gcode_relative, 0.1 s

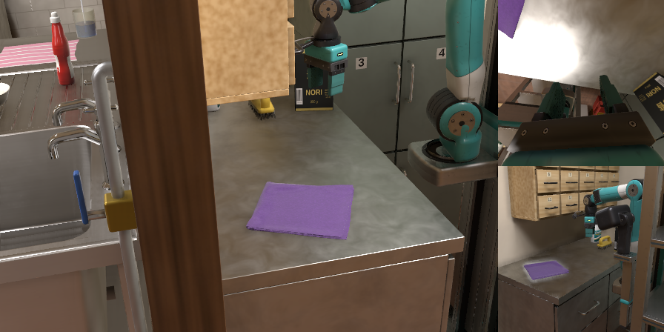R 538 -161 179, 0 -1 -100, 39 -92 1, 58. Camera 995 1170 690, -17 -87 -46, -97 22 -5

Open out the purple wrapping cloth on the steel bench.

G91 G1 X3.6 Y23.0 Z-4.5 A-0.2 B0.0 C3.2 S53.2
